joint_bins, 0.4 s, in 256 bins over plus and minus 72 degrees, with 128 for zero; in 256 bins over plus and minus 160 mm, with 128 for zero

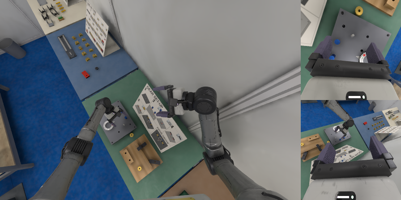R joints 11 11 -14 133 61 -88 115, 391 -53 515, 22 85 -47, 85 6 52, 94. L joints 26 14 -30 43 56 -88 46, 429 205 99, -44 -42 -80, -69 72 0, 94. Torso joints 717. Base. Camera 216 -4 990, 36 -3 -93, -8 -100 0

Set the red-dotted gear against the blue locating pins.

128 128 128 128 128 128 128 255 136 126 111 118 118 118 92 255 128 128 128 128
